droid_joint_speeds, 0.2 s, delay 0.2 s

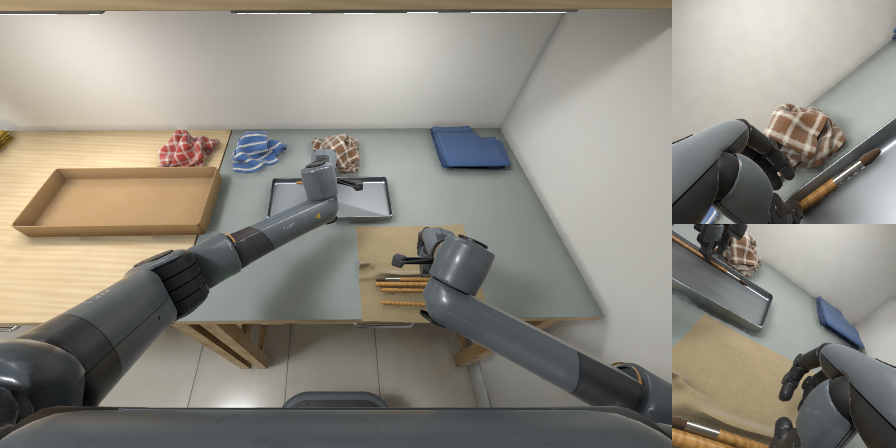R joints -1 54 -44 134 -1 -80 76, 428 -196 59, 0 0 -100, 97 -24 0, 7, tips 17 30 107, 25 63 109, 6 44 75, -13 40 67. L joints 44 16 -58 60 -11 -47 78, 728 20 32, 34 0 -94, -94 0 -34, 21, tips 17 -28 123, 25 -65 124, 6 -65 124, -13 -40 67. Torso joints 665. Base. Head 0 54. Camera 123 0 629, 58 0 -81, 0 -100 0

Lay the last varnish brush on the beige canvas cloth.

[0.00, 0.00, 0.00, 0.00, 0.00, 0.00, 0.00, 0.93, 0.000, 0.000, 0.000, 0.000, 0.000, 0.000, 0.000, 0.000, 0.000, 0.000, 0.000, 0.000, 0.05, 0.04, 0.09, 0.22, 0.46, -0.30, -0.36, 0.68, 0.000, 0.005, -0.001, 0.001, -0.014, 0.000, 0.000, -0.014, -0.001, 0.000, 0.000, 0.000, 0.000, 0.000, 0.000, 0.00, 0.00, 0.00]
